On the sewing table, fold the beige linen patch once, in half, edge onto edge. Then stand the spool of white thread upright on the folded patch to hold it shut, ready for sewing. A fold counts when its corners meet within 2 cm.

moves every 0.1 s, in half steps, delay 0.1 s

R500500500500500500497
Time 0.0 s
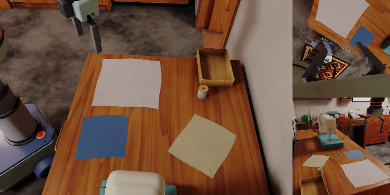C552 R462603377500600500564500423080e405472402

R508498494502506499500
R525496486503514497492
R543496474504524494500
R560496463507532490492
R573494458508540488500
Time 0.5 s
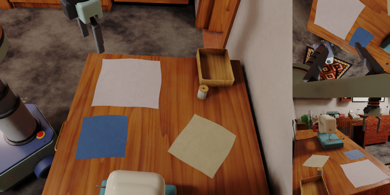C552 R467603374503600502556500417067e406474400

R579492452507544486495
R584492453507546486500
R586492452506548484495
R587494449506548484500
R585492450503548483494
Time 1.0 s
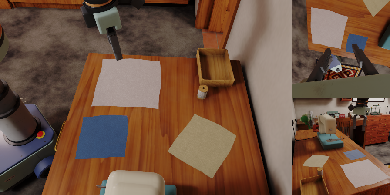C552 R482602365512599504530500405057e410480396

R586492452501548484500
R587492451501548484495
R587492449501548484500
R587492449499548483495
R587492449499548483500
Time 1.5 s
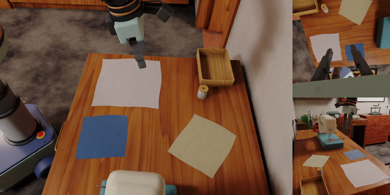C552 R501600353524597499493500400041e417492394

R587492451497546484495
R588492448497546484500
R588492446494548483495
R587492449492546484500
R581492452493544485497
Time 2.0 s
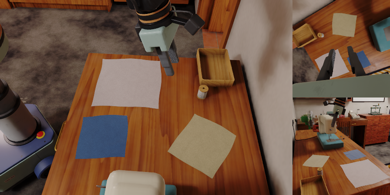C552 R517599344532594488464500407031e423502395

R572494456492540488500
R559494462493534490500
R538496473494524492500
R519496485497512495500
R510498498
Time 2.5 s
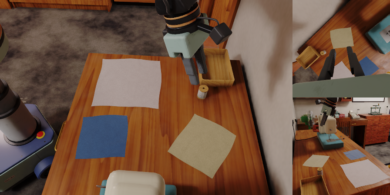C552 R529598335534591476442500418028e429520394

R506498504
R504498505
hold
hold
hold
